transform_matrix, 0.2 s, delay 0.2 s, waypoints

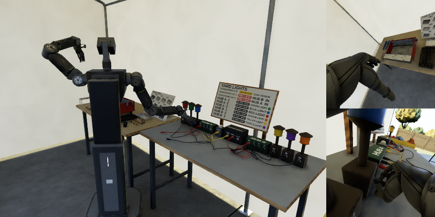R 262 -711 856, 14 -47 -87, -84 -52 14, 2, tips 14 27 90, 16 48 92, 6 37 53, -8 36 47, -18 35 43. L 480 305 1427, 0 0 -100, -100 0 0, 81, tips 13 10 103, 18 -89 104, 3 -90 105, -11 -90 102, -24 -88 86. Base. Camera -1611 -324 1570, 96 -5 -28, -6 -100 0
right matrix: 0.523 -0.841 0.139 0.262 -0.714 -0.521 -0.467 -0.711 0.465 0.145 -0.873 0.856; gripper: 0.002; thumb: 0.014 0.027 0.090; index: 0.016 0.048 0.092; middle: 0.006 0.037 0.053; ring: -0.008 0.036 0.047; little: -0.018 0.035 0.043
left matrix: 0.001 -1.000 -0.001 0.480 -1.000 -0.001 -0.001 0.305 0.001 0.001 -1.000 1.427; gripper: 0.081; thumb: 0.013 0.010 0.103; index: 0.018 -0.089 0.104; middle: 0.003 -0.090 0.105; ring: -0.011 -0.090 0.102; little: -0.024 -0.088 0.086
base: 0.000 0.000 0.000

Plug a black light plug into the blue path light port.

right matrix: 0.523 -0.841 0.139 0.258 -0.715 -0.521 -0.466 -0.706 0.465 0.144 -0.874 0.857; gripper: 0.007; thumb: 0.014 0.025 0.090; index: 0.017 0.051 0.092; middle: 0.006 0.037 0.054; little: -0.018 0.034 0.044
left matrix: 0.001 -1.000 0.000 0.480 -1.000 -0.001 -0.001 0.305 0.001 0.000 -1.000 1.427
base: -0.001 0.000 0.001
